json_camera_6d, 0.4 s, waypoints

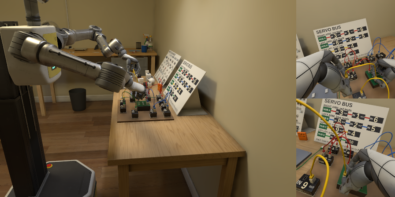R -61 0 1318, -5 71 70, 100 0 8, 0, tips 18 40 122, 19 63 123, 7 48 68, -11 46 60. L -99 -160 1393, 5 100 -5, -98 4 -18, 0, tips 18 -40 122, 19 -63 123, 7 -49 67, -11 -46 60. Base. Camera 1285, 1 -94 -35
{"right": {"position": [-0.061, 0.000, 1.318], "rotation": [-0.056, -0.702, 0.710, 0.997, 0.000, 0.078], "gripper": 0.000, "thumb": [0.018, 0.040, 0.122], "index": [0.019, 0.063, 0.123], "middle": [0.007, 0.048, 0.068], "ring": [-0.011, 0.046, 0.060]}, "left": {"position": [-0.099, -0.160, 1.393], "rotation": [0.176, -0.061, -0.982, -0.983, 0.041, -0.179], "gripper": 0.000, "thumb": [0.018, -0.040, 0.122], "index": [0.019, -0.063, 0.123], "middle": [0.007, -0.049, 0.067], "ring": [-0.011, -0.046, 0.060]}, "base": [0.000, 0.000, 0.000]}

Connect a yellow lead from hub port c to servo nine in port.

{"right": {"position": [-0.062, 0.006, 1.319], "rotation": [-0.040, -0.702, 0.712, 0.998, 0.007, 0.062], "gripper": 0.000, "thumb": [0.022, 0.067, 0.109], "index": [0.024, 0.039, 0.107], "middle": [0.007, 0.048, 0.068], "ring": [-0.011, 0.046, 0.060]}, "left": {"position": [-0.099, -0.160, 1.392], "rotation": [0.174, -0.050, -0.983, -0.984, 0.041, -0.176], "gripper": 0.000, "thumb": [0.020, -0.066, 0.108], "index": [0.024, -0.039, 0.109], "middle": [0.007, -0.049, 0.068], "ring": [-0.011, -0.046, 0.060]}, "base": [0.000, 0.000, 0.000]}
